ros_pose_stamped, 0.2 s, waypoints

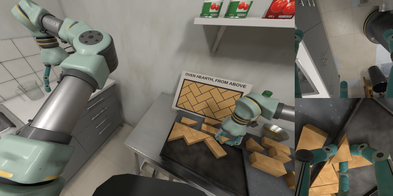R 458 -335 118, 0 0 -100, -94 34 0, 24, tips 0 -21 146, 17 10 146, -17 9 147. L 485 433 379, 0 0 -100, 0 -100 0, 142, tips 0 82 147, 71 -41 147, -71 -41 147. Base. Camera 112 11 626, 77 11 -63, 14 -99 0
right_pose: {position: {x: 0.4584, y: -0.3350, z: 0.1181}, orientation: {x: 0.577, y: -0.817, z: -0.001, w: 0.002}}
right_gripper: {position: 0.0236}
right_thumb: {thumb_x: 0.0000, thumb_y: -0.0211, thumb_z: 0.1464}
right_index: {index_x: 0.0168, index_y: 0.0097, index_z: 0.1461}
right_middle: {middle_x: -0.0167, middle_y: 0.0090, middle_z: 0.1466}
left_pose: {position: {x: 0.4852, y: 0.4333, z: 0.3795}, orientation: {x: -1.000, y: 0.000, z: 0.001, w: 0.000}}
left_gripper: {position: 0.1421}
left_thumb: {thumb_x: 0.0000, thumb_y: 0.0820, thumb_z: 0.1466}
left_index: {index_x: 0.0711, index_y: -0.0410, index_z: 0.1465}
left_middle: {middle_x: -0.0711, middle_y: -0.0411, middle_z: 0.1465}
base: {forward: 0.0000, left: 0.0000, turn_left: 0.000}

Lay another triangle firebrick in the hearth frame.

right_pose: {position: {x: 0.4589, y: -0.3340, z: 0.1155}, orientation: {x: 0.580, y: -0.815, z: -0.001, w: 0.003}}
right_gripper: {position: 0.0087}
right_thumb: {thumb_x: 0.0000, thumb_y: -0.0122, thumb_z: 0.1427}
right_index: {index_x: 0.0087, index_y: 0.0027, index_z: 0.1421}
right_middle: {middle_x: -0.0073, middle_y: 0.0016, middle_z: 0.1416}
left_pose: {position: {x: 0.4851, y: 0.4334, z: 0.3794}, orientation: {x: -1.000, y: 0.000, z: 0.001, w: 0.000}}
base: {forward: 0.0000, left: 0.0001, turn_left: 0.000}
